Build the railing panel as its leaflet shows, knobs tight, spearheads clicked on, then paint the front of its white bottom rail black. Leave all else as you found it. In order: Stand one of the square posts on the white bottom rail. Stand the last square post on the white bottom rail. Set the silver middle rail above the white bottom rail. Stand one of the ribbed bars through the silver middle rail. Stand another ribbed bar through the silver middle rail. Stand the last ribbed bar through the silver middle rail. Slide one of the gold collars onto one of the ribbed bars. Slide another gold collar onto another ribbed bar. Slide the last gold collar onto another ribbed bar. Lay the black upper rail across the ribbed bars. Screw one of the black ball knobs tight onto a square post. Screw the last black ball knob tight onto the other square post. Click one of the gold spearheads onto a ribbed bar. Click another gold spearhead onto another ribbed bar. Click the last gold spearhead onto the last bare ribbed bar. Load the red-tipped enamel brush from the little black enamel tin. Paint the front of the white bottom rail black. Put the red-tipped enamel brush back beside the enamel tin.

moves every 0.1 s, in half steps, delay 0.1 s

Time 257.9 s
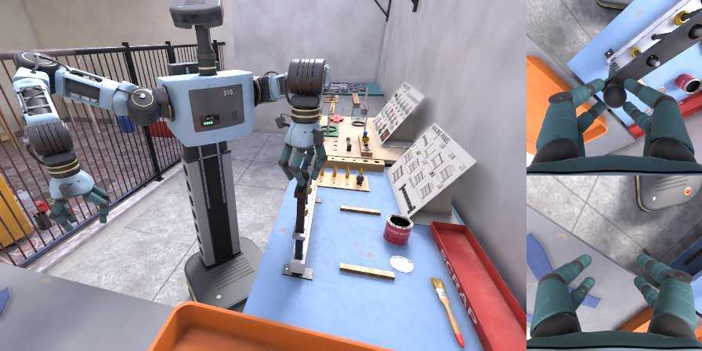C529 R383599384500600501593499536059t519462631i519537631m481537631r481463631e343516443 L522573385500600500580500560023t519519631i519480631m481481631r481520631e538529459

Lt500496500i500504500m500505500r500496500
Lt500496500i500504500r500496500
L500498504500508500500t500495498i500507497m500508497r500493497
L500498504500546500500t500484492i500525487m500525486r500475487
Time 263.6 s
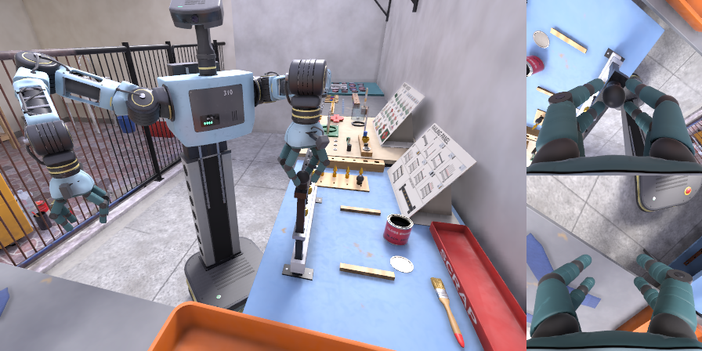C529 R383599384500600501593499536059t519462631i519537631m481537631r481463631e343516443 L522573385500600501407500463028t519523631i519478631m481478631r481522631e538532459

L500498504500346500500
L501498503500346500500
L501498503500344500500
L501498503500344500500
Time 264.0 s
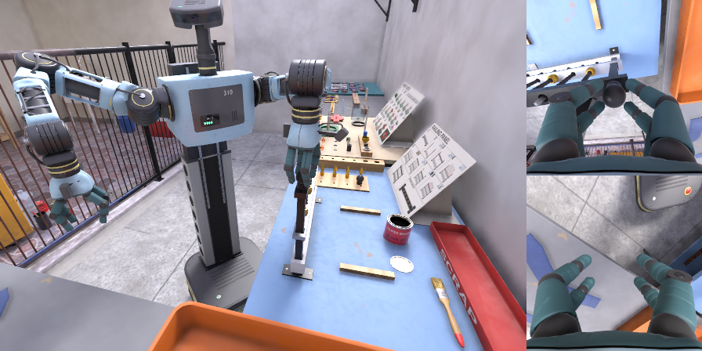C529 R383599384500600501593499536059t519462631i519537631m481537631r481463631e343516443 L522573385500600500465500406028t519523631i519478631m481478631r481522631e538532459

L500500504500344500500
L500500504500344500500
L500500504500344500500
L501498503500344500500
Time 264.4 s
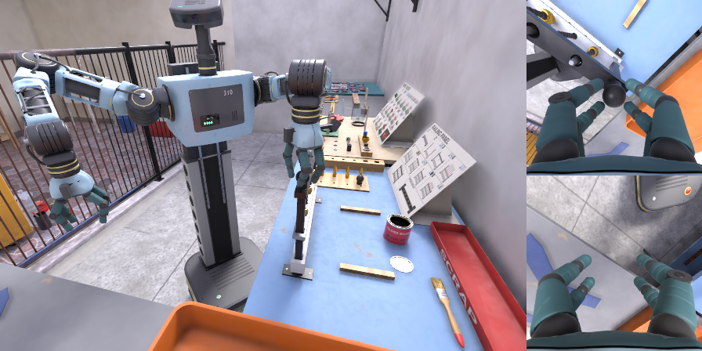C529 R383599384500600501593499536059t519462631i519537631m481537631r481463631e343516443 L522573385500600500537500407028t519523631i519478631m481478631r481522631e538531459

L501498503502344501500
L501498503502344501500
L500500504502344501500
L500500504500346500500
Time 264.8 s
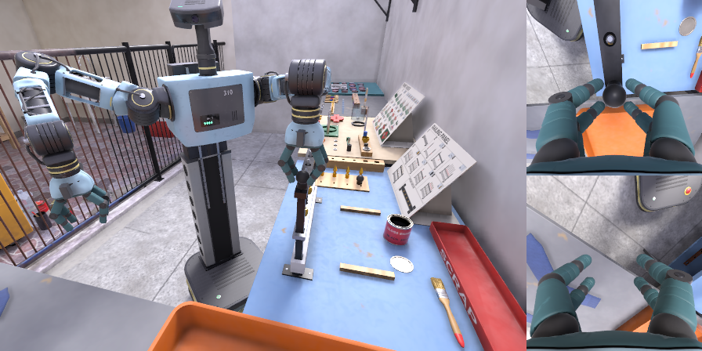C529 R383599384500600501593499536059t519462631i519537631m481537631r481463631e343516443 L522573385500600500594500465028t519523631i519478631m481478631r481522631e538531459

L500500504500352500500
L501498503500392500500
L501498503500436500500
hold
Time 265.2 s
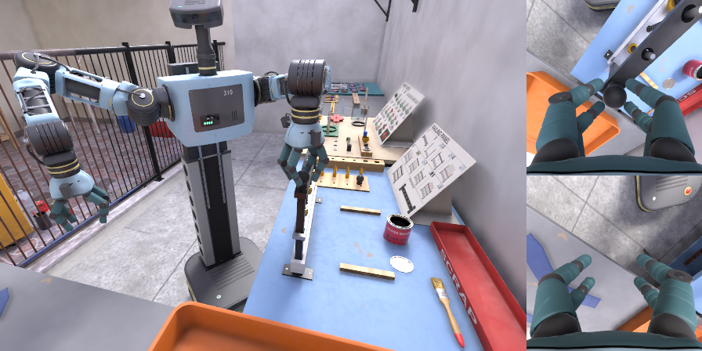C529 R383599384500600501593499536059t519462631i519537631m481537631r481463631e343516443 L522573385500600500590500544028t519522631i519478631m481478631r481522631e538530459

hold
hold
hold
Lt500494500i500506500m500505500r500495500
hold
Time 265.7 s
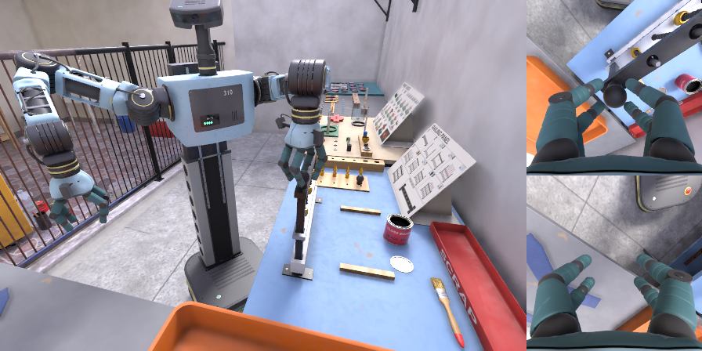C529 R383599384500600501593499536059t519462631i519537631m481537631r481463631e343516443 L522573385500600500580500560028t519523631i519478631m481478631r481522631e538530459

Lt500494500i500506500m500505500r500495500
Lt500495500i500505500m500505500r500495500
Lt500499500i500502500m500501500r500499500
Lt500492497i500512496m500512496r500488496
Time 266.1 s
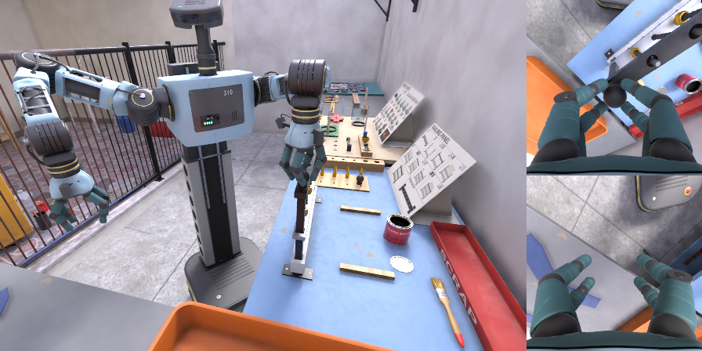C529 R383599384500600501593499536059t519462631i519537631m481537631r481463631e343516443 L522573385500600500580500560014t519515632i519485631m481484631r481517631e538530459

Lt500486493i500521489m500520490r500479490
Lt500485493i500522489m500521490r500478490
L500498504500508500500t499488495i500518491m500518491r500481491
L500500504500546500500
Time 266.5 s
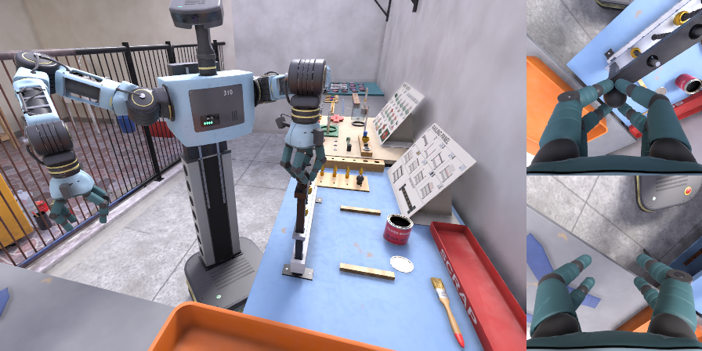C529 R383599384500600501593499536059t519462631i519537631m481537631r481463631e343516443 L522573385500600500580500560000t520508628i519492629m481491629r481512630e538530459

L502500505500590500500t499494498i500513494m500512494r500485493
L503502504500628500500t499495498i500512495m500511495r500486494
L503502504500646500500
L501502503500652500500m500512495
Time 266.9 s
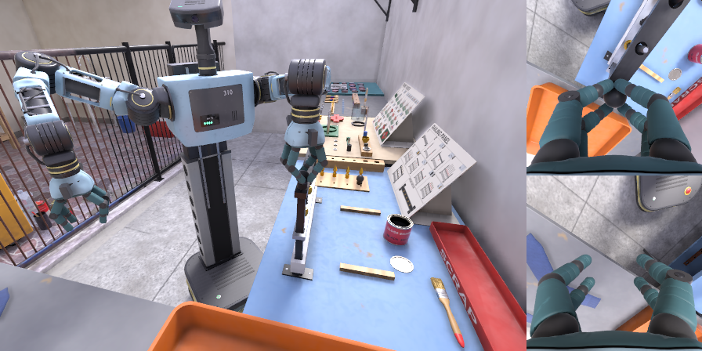C529 R383599384500600501593499536059t519462631i519537631m481537631r481463631e343516443 L522573385500600500598500518000t520508628i519492629m481491629r481512630e538530459

L501502503500654500500
L501502503499656502500m500511496
L501502503499656502500t499496499i500511496m500510496r500488495
L501502503499656502500i500510496m500509496r500489496
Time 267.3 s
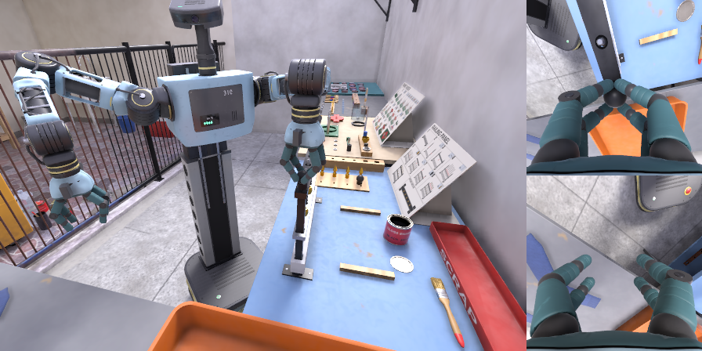C529 R383599384500600501593499536059t519462631i519537631m481537631r481463631e343516443 L522573385500600501580501440000t520508628i519492629m481491629r481512630e538531459

L501502503498656499500t499497499i500508496m500508496r500490496
L501502503498656499500t499498500i500506498m500506498r500492498
L501502503498656499500t499500500i500504498m500504499r500494498
L499502502500656500500t499501501i500502500m500502500r500496499
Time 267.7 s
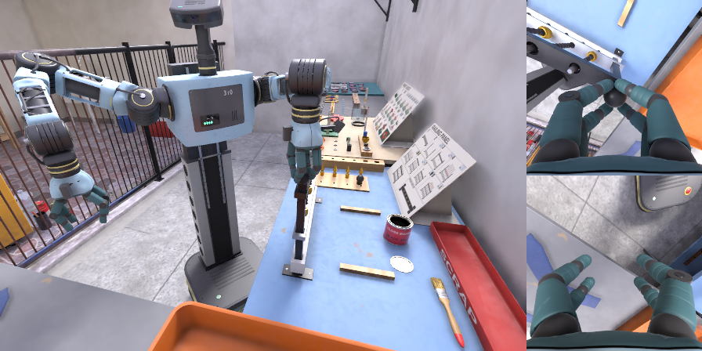C529 R383599384500600501593499536059t519462631i519537631m481537631r481463631e343517443 L522573385500600500519500402000t520508629i519491629m481491629r481512630e538531459

L499504502500656500500i500501500m500501500r500497499
L499504502500656500500t499502501i500501500r500498499
L501504503499656502500i500499500m500500501r500498500
L501504503499656502500t499503501m500499500r500499500
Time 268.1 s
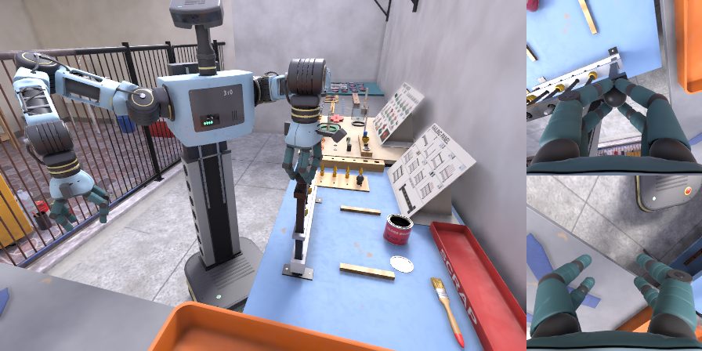C529 R383599384500600501593499536059t519462631i519537631m481537631r481463631e343517443 L522573385500600500440500420002t520509629i519491630m481490630r481513630e538532459

L501504503499656502500
L501504503500656500500m500499500
L501504503500656500500i500499501r500499500
L501504503500656500500i500500501
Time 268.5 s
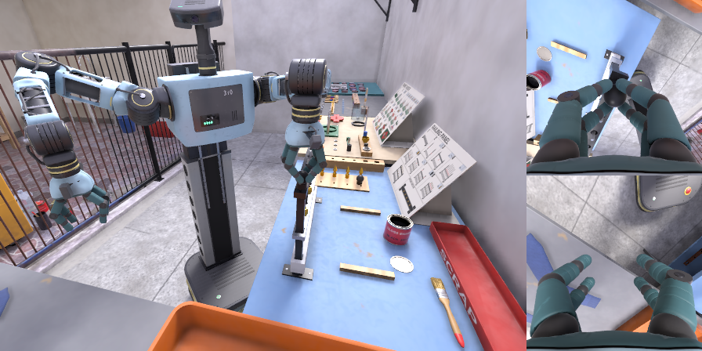C529 R383599384500600501593499536059t519462631i519537631m481537631r481463631e343517443 L522573385500600500400500501004t519510630i519490630m481489630r481513631e538532459

L501504503500656500500
L501504503500656500500r500499500
L501504503500656500500m500499501
L500504504500656500500
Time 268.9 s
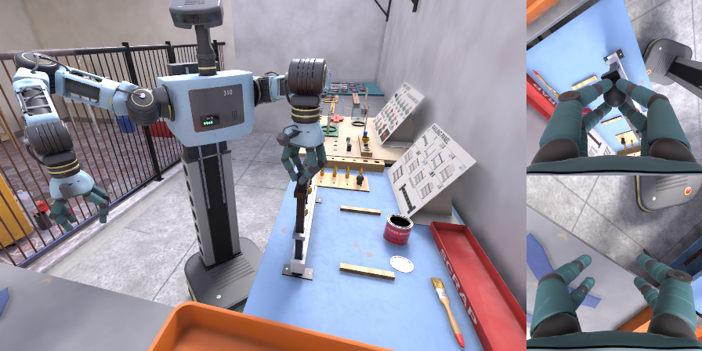C529 R383599384500600501593499536059t519462631i519537631m481537631r481463631e343516443 L522573385500600500433500575004t519510630i519490631m481489630r481513631e538532459

L500504504500648500500
L500504504500610500500
hold
hold
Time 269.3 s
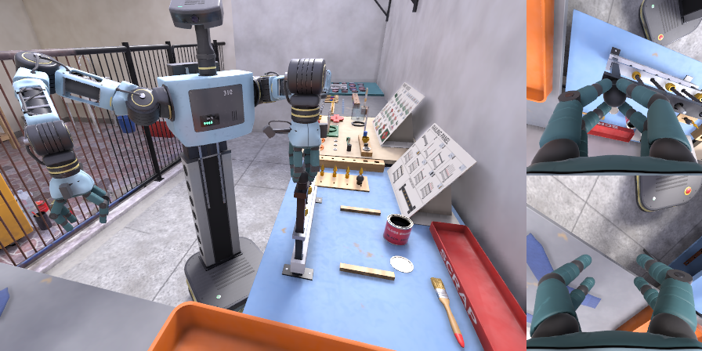C529 R383599384500600501593499536059t519462631i519537631m481537631r481463631e343516443 L522573385500600500495500600005t519510630i519489631m481489631r481513631e538533459

hold
hold
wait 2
Lt499504501i500497500m500497500r500502500
Lt499508501i500492500m500493500r500506500
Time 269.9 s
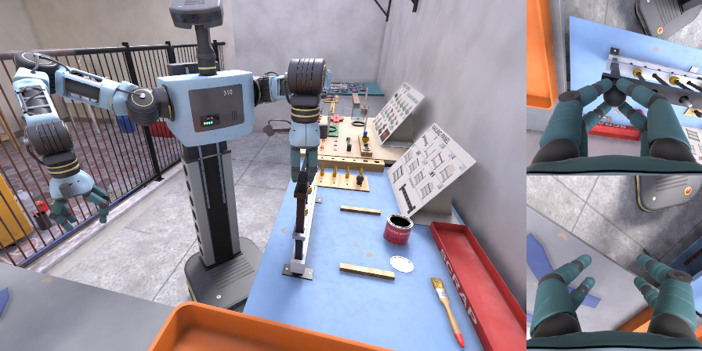C529 R383599384500600501593499536059t519462631i519537631m481537631r481463631e343516443 L522573385500600500507500600005t519510630i519489631m481488631r481513631e538533459

Lt499511501i500489500m500490500r500508500
L501504503t500509500i500490500m500491500r500508500
Lt500505500r500505500
Li500498500r500502500
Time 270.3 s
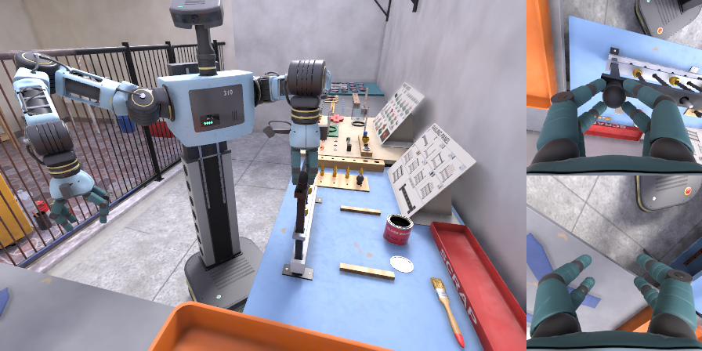C529 R383600384500600501593499536059t519462631i519537631m481537631r481463631e343517443 L522573385500600500507500600024t518520631i519480631m481480631r481520631e538533459

hold
L501498503499494502500
L501500503499454502500
L501500503500410500500
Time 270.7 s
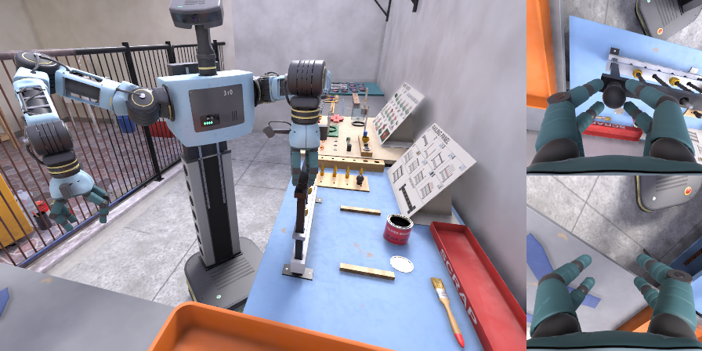C529 R383599384500600501593499536059t519462631i519537631m481537631r481463631e343516443 L522573385500600500505500600028t518522631i519478631m481478631r481522631e538533459

L500500504500372500500
L500498504500354500500
L500498504500348500500
L501498503500346500500
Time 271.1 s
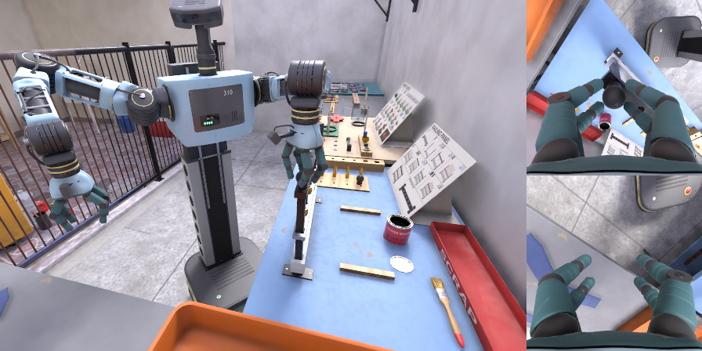C529 R383599384500600501593499536059t519462631i519537631m481537631r481463631e343516443 L522573385500600500444500583028t518522631i519478631m481477631r481522631e538533459

L501498503500344500500
L501500503500344500500
L500500504500344500500
L500500504500344500500
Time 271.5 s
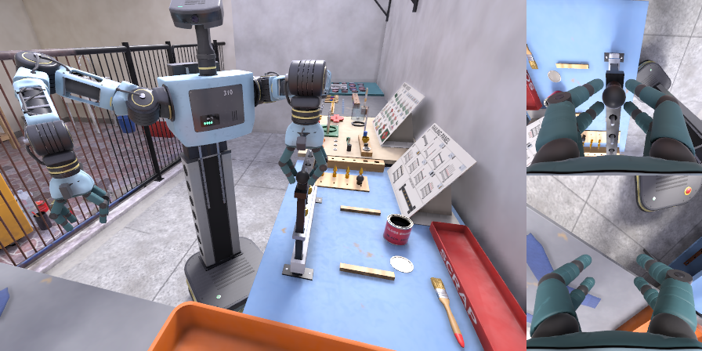C529 R383599384500600501593499536059t519462631i519537631m481537631r481463631e343516443 L522573385500600500401500514028t518522631i519478631m481477631r481522631e538532459

L500498504500344500500
L500498504500344500500
L501498503500344500500
L501500503500346500500
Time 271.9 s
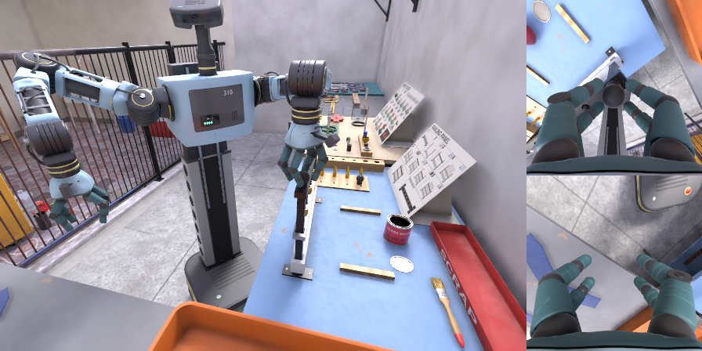C529 R383599384500600501593499536059t519462631i519537631m481537631r481463631e343516443 L522573385500600500423500436028t518522631i519478631m481477631r481522631e538532459

L501500503500346500500
L500500504500344500500
L500498504500344500500
L500498504500344500500
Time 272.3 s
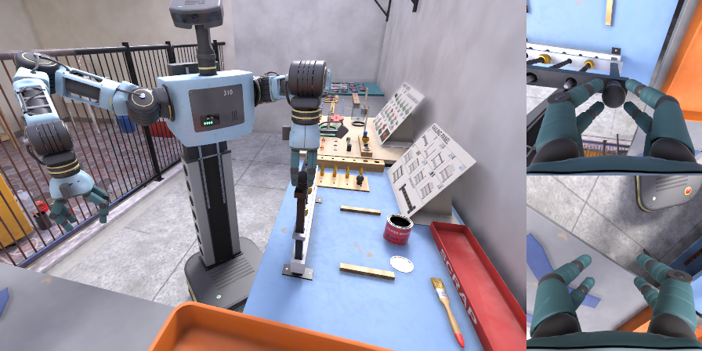C529 R383599384500600501593499536059t519462631i519537631m481537631r481463631e343516443 L522573385500600500496500400028t518522631i519478631m481477631r481522631e538532459

L501498503500344500500
L501498503500344500500
L501498503500344500500
L500500504502344501500
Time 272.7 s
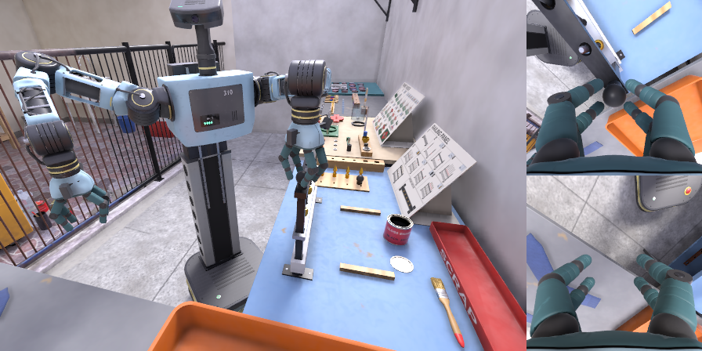C529 R383599384500600501593499536059t519462631i519537631m481537631r481463631e343516443 L522573385500600500564500423028t518522631i519478631m481477631r481522631e538531459

L502500505502344501500e496490500
L502500505500344500500
L501498503500346500500
L501498503500352500500
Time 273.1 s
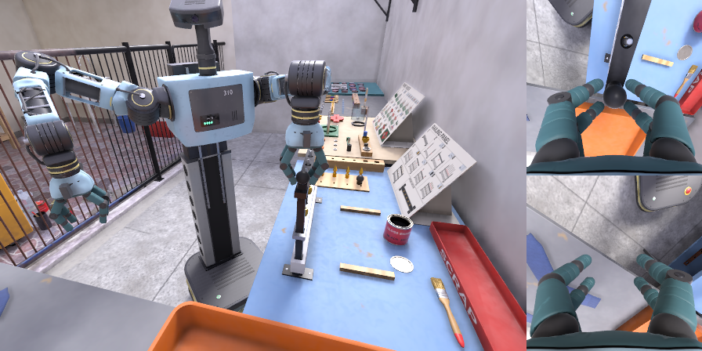C529 R383599384500600501593499536059t519462631i519537631m481537631r481463631e343516443 L522573385500600500600500506028t518522631i519478631m481477631r481522631e538530459

L501498503499392502500
L500500504500436500500
hold
hold
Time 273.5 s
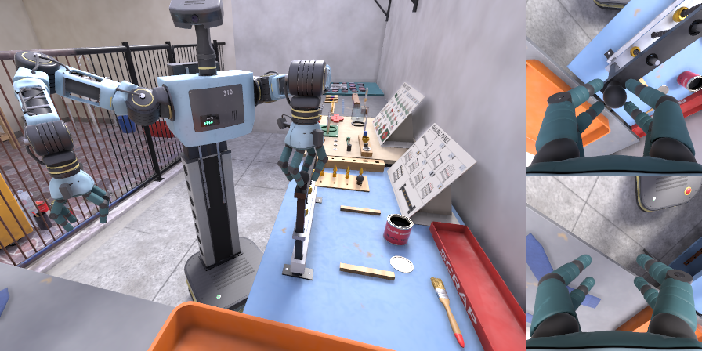C529 R383600384500600501593499536059t519462631i519537631m481537631r481463631e343516443 L522573385500600500581500558028t518522631i519478631m481477631r481522631e538529459

L501498503
L501498503
hold
Lt500495500i500504500m500505500r500495500
Lm500510500
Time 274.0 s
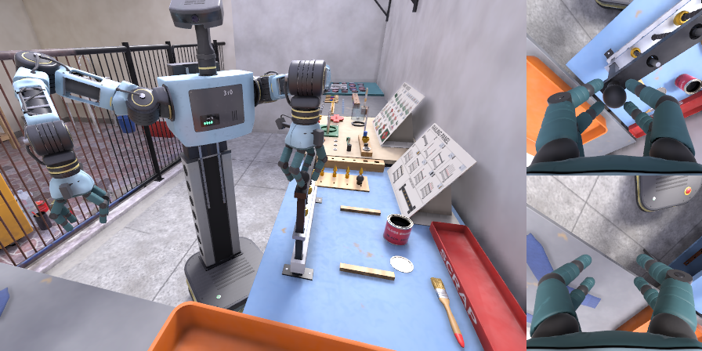C529 R383600384500600501593499536059t519462631i519537631m481537631r481463631e343516443 L522573385500600500580500560028t518522631i519478631m481477631r481522631e538529459

Li500504500r500495500
Lt500495500i500504500m500504500r500495500
Li500504500m500502500r500495500
Lt500496500i500504500m500499500
